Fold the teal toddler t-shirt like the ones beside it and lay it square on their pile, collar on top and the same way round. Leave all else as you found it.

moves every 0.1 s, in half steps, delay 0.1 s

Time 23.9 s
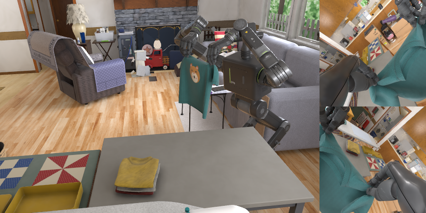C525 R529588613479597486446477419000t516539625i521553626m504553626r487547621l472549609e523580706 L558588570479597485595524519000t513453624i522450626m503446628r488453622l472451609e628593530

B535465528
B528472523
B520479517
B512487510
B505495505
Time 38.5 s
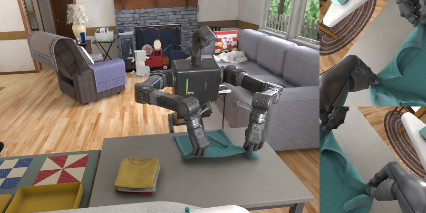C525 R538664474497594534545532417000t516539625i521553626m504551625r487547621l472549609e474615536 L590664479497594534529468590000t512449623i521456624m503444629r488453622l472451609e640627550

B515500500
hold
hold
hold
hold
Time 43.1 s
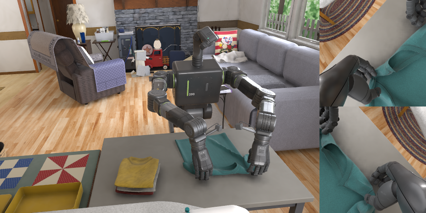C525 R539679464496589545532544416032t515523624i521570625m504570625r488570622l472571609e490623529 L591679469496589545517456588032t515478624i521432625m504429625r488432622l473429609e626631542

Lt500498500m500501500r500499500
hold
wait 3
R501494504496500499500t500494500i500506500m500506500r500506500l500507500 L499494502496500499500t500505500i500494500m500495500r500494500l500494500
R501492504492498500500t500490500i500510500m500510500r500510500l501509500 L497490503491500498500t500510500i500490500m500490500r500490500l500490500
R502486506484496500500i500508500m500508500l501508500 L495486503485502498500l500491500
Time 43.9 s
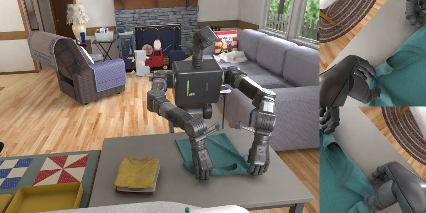C525 R539679464496590543532542415041t515519624i521575625m504575625r488576622l472577609e487622529 L590678469497591542517459590040t515480624i521425625m504425625r487425622l473423610e627631542

R504482509477496498500l500504500 L493482506479504497500
R505478511474496496500l500502500 L493480506475506498500
R505480513472494497500 L491482506473506499500
R505484513472492495500 L491484506471506499500e541498516
R506486515474492494500 L491484506471506501500e539498517
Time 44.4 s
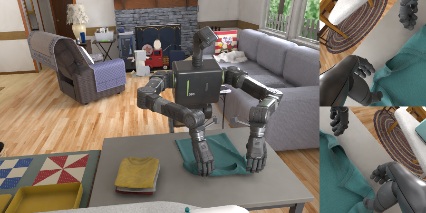C525 R540675466496598519538519409050t515514624i521579625m504579625r488580622l473582609e474619532 L588675469501598520521480596049t515485624i521421625m504421625r487420622l473418610e639632547

R506488515473494493500 L491486506473506501500e534508518
R508490514473494493500 L491490506474508503500
R506492515475492492500 L492492508472508505500
R506494515475492490500 L492496508473508507500
R507500519474490488500 L492500510473510507500
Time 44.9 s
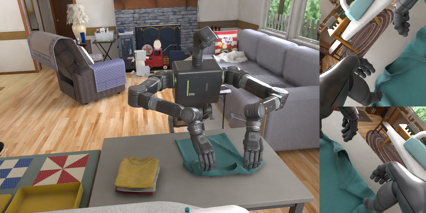C525 R542673468503600495544494411050t515514624i521579625m504579625r488580622l473582609e463618536 L586673469498600494528506596049t515485624i521421625m504421625r487420622l473418609e649635552

R507502521474488486500 L490502511471510510500
R506506523473488484500 L489504513470512512500
R507508525471488483500 L489508513468514512500
R507512525471486483500 L489510515468514512500
R506512523475486482500 L491510515472512513500
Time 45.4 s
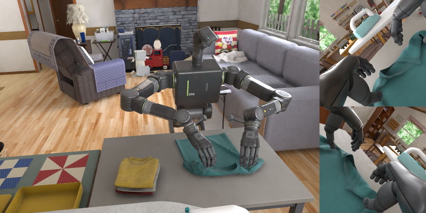C525 R545675473519593470551464422050t515514624i521579625m504579625r488580622l473582609e452628541 L583674471486593467537536586050t515486624i521421625m504420625r487420622l473418609e658644561

R507512521479490485500 L493512512476510512500
R506512515482492488500 L494512508482508509500
R505512505490494492500 L496510499489506505500
R507512494 L497510490
R508510481 L498508478
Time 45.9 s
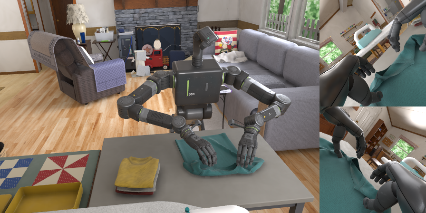C525 R547678475530587460552450431050t515514624i521579625m504579625r488580622l473582609e449638544 L581677471477587456539550577050t515486624i521421625m504420625r487420622l473418609e660651565

R506508474 L499506471e485492481
R503502472 L501500471e485488481
R503498472 L501496473e486490485
R501496473 L502498477e488492487
R503498470 L505498478e488492487
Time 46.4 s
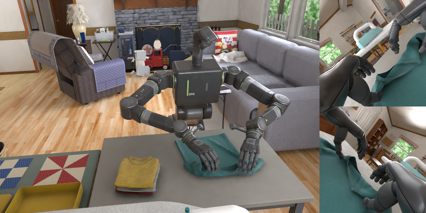C525 R548679467530587461552450431050t515514624i521579625m504579625r488580622l473582609e453637542 L581678463477587456539550578050t515486624i521421625m504420625r487420622l473418609e656649561

R502498468 L503496479e488492487
R502496467 L503496481e489492488
R500498469 L504498482e491494490
R501496473 L503496487e492494492
R501498481 L502498491e494496493
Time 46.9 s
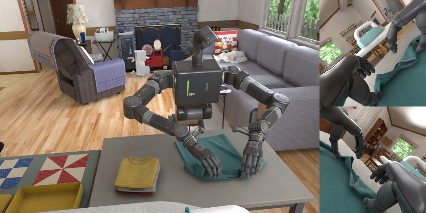C525 R549679458530587461552450431050t515514624i521579625m504579625r488580622l473582609e458635538 L582678458477587456539549578050t515486624i521421625m504421625r487420622l473418609e654647558

R500496485 L501498496e495496495
Le497498497
L501496502
hold
hold
hold
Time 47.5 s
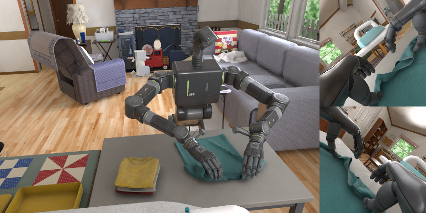C525 R549679456530587460552450431050t515514624i521579625m504579625r488580622l473582609e459634538 L583678457477587456539550578050t515486624i521421625m504420625r487420622l473418609e653646558

hold
R503498510
R505498519500502500500 L499498504503498497500
R510498529501506502500 L498496507505498497500
R511496532501508502500 L496492507507498496500
R515496525503510503500e509502496 L493492506
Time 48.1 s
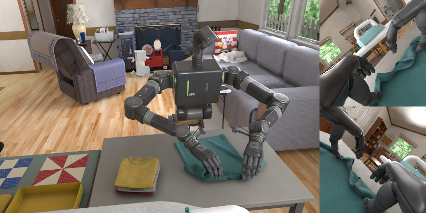C525 R550679460528587460550451429050t515514624i521579625m504579625r488580622l473582609e458637539 L582678458479588458539547579050t515486624i521421625m504420625r487420622l473418609e653645557

R518498514505512505500e518494491 L490492503503500497500
R525498502507512504500e535492483 L491490496
R529498490507512504500 L491488490
R518494475505510505500 L492492486
R507490463505508503500 L495492481
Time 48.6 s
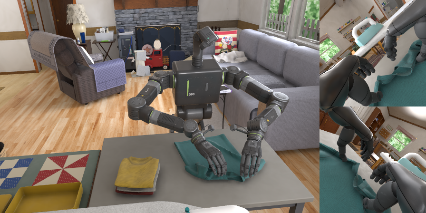C525 R556679461521590462544457421050t515514624i521579625m504579625r488580622l473582609e466635535 L580676456481590460540544581050t515486624i521421625m504420625r487420622l473418609e650643555

R499488457502506501500 L498494476
R499488457500504500500 L497494474
R502488458500502500500 L501496471
R502492460 L500498469
R503492462 L502498467
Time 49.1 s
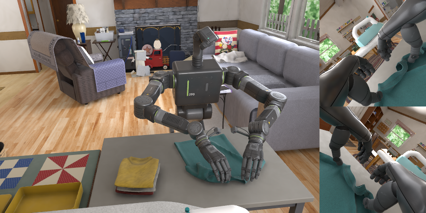C525 R557677449519591464542459419050t515514624i521579625m504579625r488580622l473582609e474631532 L580676449481590460540544581050t515486624i521421625m504420625r487420622l473418609e645641551

R501494463 L502500467
R501498463 L502502467
R502502460 L504504466
R500504461 L504504466
R499504463 L505504470
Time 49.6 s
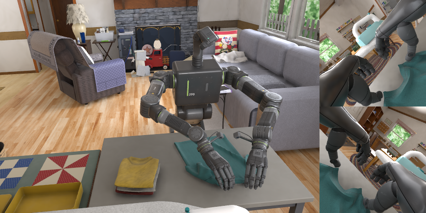C525 R557677438518591464542459419050t515514624i521579625m504579625r488580622l473582609e483630530 L581677439481590460540544581050t515486624i521421625m504420625r487420622l473418609e635640546

R496500470 L509500479500498500500
R492490477502502501500 L515492488502498499500
R485474483505504503500 L521474494505498497500
R479462489507504504500 L524462496509498496500
R476458496510504506500 L522456496509498496500
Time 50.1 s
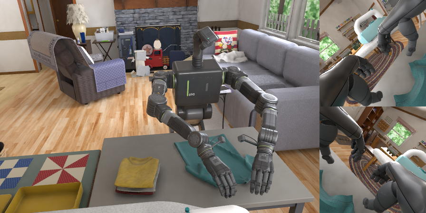C525 R555675430517592466541462417050t515514624i521579625m504579625r488580622l473582609e489627529 L585675433482591463539541582050t515486624i521421625m504420625r487420622l473418609e631637544

R477460500512504505500 L518458497511498495500
R479464506509502504500 L515466500511498495500
R478470510507500504500 L511470503509500496500
R476474512507500504500 L509474510507500496500e490474494
R479474514509500504500 L512472513507500496500e499474498
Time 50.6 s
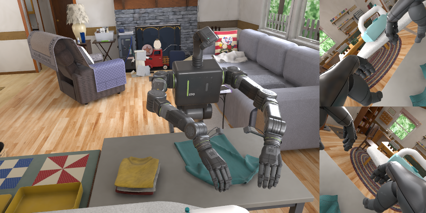C525 R549666431512596474541471413050t515514624i521579625m504579625r488580622l473582609e487622529 L589666433486595472540531586050t515485624i521421625m504420625r487420622l473418609e628630542

R477474516507500504500 L515474519509500496500
R478478520507500504500 L514478523509500496500
R477478523507500502500 L513476528507500496500
R476476525507500502500 L514478531507500496500
R474478527507500504500 L515478535507500496500
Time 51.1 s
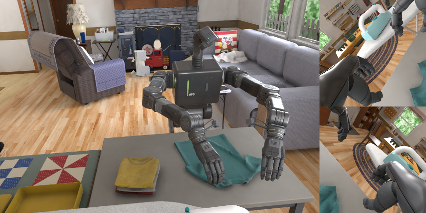C525 R543661435509598481541479412050t515514624i521579625m504579625r488580622l473582609e481617530 L593660438490597479541523588050t515486624i521421625m504421625r487420622l473418609e634625544

R475480529507500504500 L516480539509500496500
R474482534507500502500 L517482543509500496500
R475484538507500502500 L517484543507500496500
R475486540507500502500 L516484547507500496500
R476488543507500502500 L517486549508500498500
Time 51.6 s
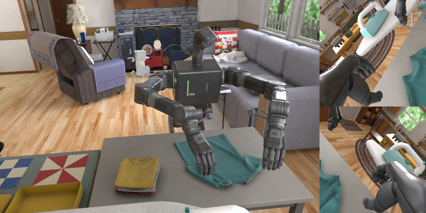C525 R536656444506599487542486410050t515514624i521579625m504579625r488580622l473582609e471612533 L598656449494599486541515590050t515486624i521421625m504420625r487420622l473418609e645621549

R476488543507500502500 L516490547508500498500e535488522
R479492539505500503500 L514492544506502498500e530488519
R485494531 L509494533506502498500
R489496521502500501500 L506498523
R495498512 L503498512
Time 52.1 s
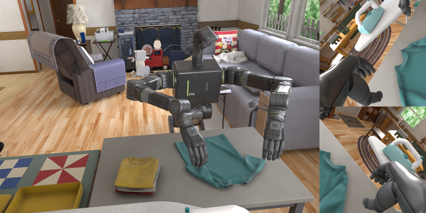C525 R530654454504599490542490410050t515514624i521579625m504579625r488580622l473582609e462610537 L602654460496600491542510590050t515486624i521421625m504420625r487420622l473418609e652619554

hold
hold
hold
L492498508499502498500t500496500i500503500m500503500r500503500l500501500
L483500515499504498500t500494500i500505500m500505500r500505500l500507500
